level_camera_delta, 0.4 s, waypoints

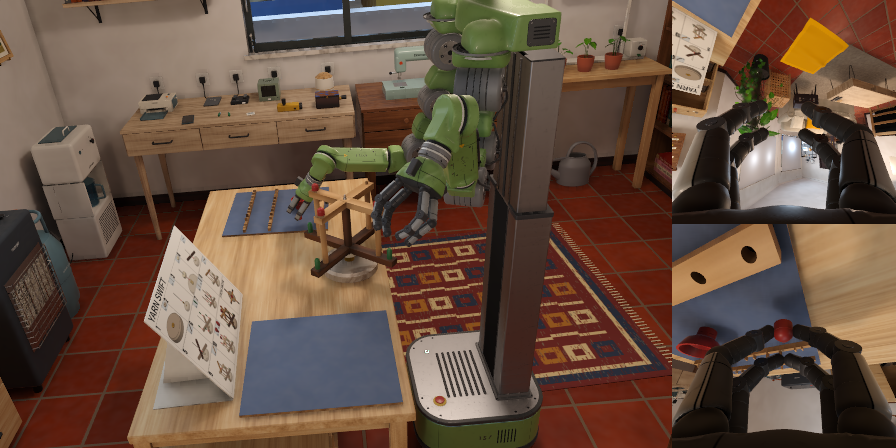R -216 967 1795, -50 85 17, -32 0 -95, 17, tips 18 -17 146, 18 16 146, -18 7 143, -18 -7 143. L 69 559 937, -52 70 -49, 69 0 -72, 37, tips 18 26 146, 18 -26 147, -18 -26 146, -18 26 146. Base. Camera 1032, -4 50 87, 100 7 0

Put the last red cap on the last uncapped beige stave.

R529437478499489500485t500507497i500490497m500499500r500501499 L500500500500500500500t500499500i500500500m500500500r500500500 B500500500
